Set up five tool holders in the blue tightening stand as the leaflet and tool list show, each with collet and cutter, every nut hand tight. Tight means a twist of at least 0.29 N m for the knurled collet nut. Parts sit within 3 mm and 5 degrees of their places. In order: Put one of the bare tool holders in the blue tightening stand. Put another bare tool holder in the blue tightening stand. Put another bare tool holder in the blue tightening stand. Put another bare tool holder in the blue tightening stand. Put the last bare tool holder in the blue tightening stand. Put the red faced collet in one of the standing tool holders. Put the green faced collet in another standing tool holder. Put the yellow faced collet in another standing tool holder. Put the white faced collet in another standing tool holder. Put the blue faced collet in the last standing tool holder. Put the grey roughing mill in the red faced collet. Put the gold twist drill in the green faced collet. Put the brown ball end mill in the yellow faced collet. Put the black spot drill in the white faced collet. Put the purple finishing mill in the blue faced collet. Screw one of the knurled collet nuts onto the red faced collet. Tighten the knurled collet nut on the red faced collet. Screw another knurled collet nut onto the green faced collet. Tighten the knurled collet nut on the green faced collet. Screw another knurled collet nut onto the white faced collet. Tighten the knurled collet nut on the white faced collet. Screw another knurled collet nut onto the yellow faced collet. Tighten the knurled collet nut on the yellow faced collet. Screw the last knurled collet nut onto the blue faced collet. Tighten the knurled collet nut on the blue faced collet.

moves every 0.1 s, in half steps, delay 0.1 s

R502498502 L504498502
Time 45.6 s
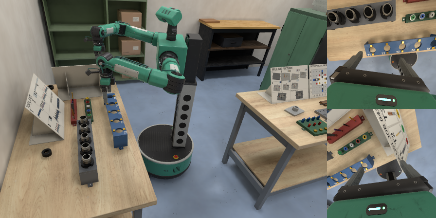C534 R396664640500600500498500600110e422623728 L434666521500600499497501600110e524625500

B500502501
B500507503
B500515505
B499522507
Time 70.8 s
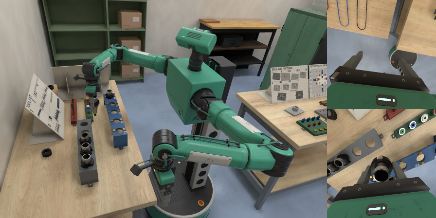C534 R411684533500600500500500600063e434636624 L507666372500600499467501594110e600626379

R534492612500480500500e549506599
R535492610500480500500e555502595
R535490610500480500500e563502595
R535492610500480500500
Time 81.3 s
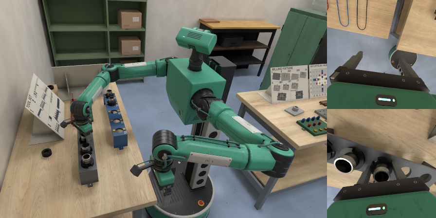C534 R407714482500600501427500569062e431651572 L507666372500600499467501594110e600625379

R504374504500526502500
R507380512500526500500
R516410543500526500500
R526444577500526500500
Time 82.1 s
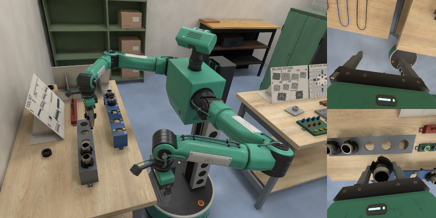C534 R414685501500600500458500591062e429637593 L507666372500600499467501594110e600625379

R539490606500526500500e515496603
R539490606500528500500e521496603
R539490606500528500500e525502595
R539488606500526500500e531502596
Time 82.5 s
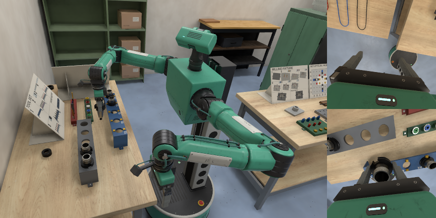C534 R422684523499600500477500597062e432636615 L507666372500600499467501594110e600626379

R539488606500526500500e539502602
R537492604500526500500e545498598
R535500598500526498500e548504591
R532510586500524498500e546510578
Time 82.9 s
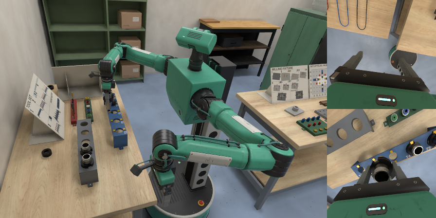C534 R430684545499600500496500600062e440637637 L507666372500600499467501594110e600626379

R521522555500518500500e532512550
R509526524500512500500e513514519
R504520506e502512502
R502510500e498504496
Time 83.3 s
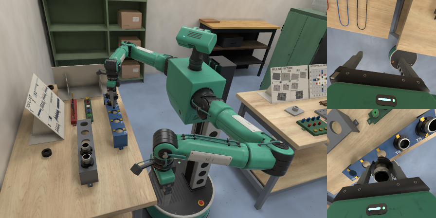C534 R434689557500600500510500599062e447639649 L508666372500600499467501594110e600625379

R504500502e500498500
R504496502e500498500
hold
hold
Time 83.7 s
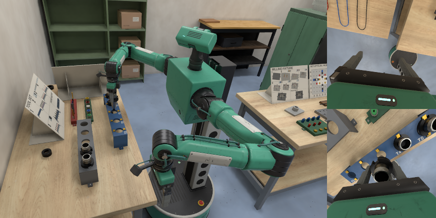C534 R434692557500600500511500599062e447640649 L507666372500600499467501594110e600625379

hold
hold
hold
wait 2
R500504502
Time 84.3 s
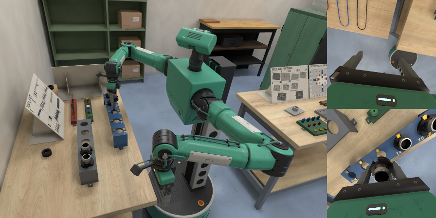C534 R434692557500600500510500599062e447640649 L507666372500600499467501594110e600626379

R500518502500502500500
R500542502
R500560502
R502566500
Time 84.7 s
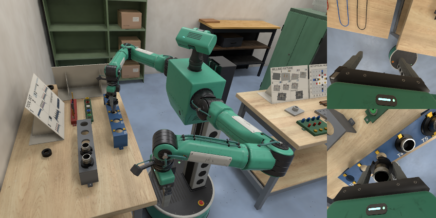C534 R434699557500600500511500599062e447643649 L508666372500600499467501594110e600626379

R502560502
R504544502
R504526502e498506496
R502514500
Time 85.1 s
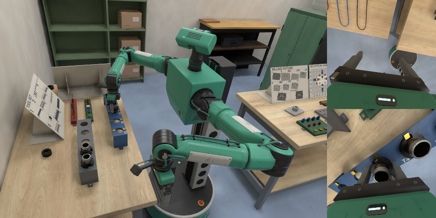C534 R434713557500600500511500599062e447649649 L507666372500600499467501594110e600626379

R502510500
hold
hold
hold
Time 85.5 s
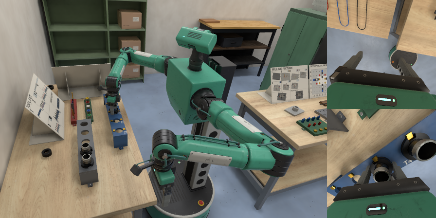C534 R434716557500600500511500599062e447650649 L507666372500600499467501594110e600625379

hold
hold
R502498500500500500511
hold
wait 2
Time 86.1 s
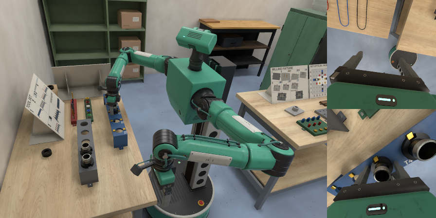C534 R434716557500600500511500599073e447650648 L508666372500600499467501594110e600625379

R502498504
R502484504
R502466502
R502438502
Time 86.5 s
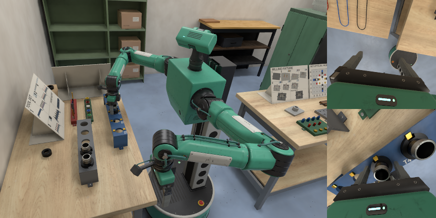C534 R434713557500600500511500599073e447649649 L508666372500600499467501594110e600625379

R500416496
R494420470500498500500
R489438441500496500500e461472440
R484466417500496500500e452478415
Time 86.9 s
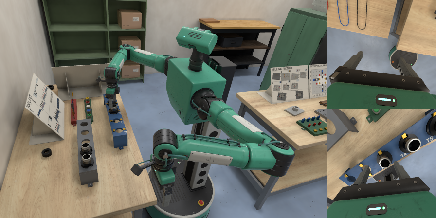C534 R433698553500600500510500599073e445644646 L508666372500600499467501594110e600625379

R481486403500496500500
R479498399500494500500
R479496399
R481496399498496500500
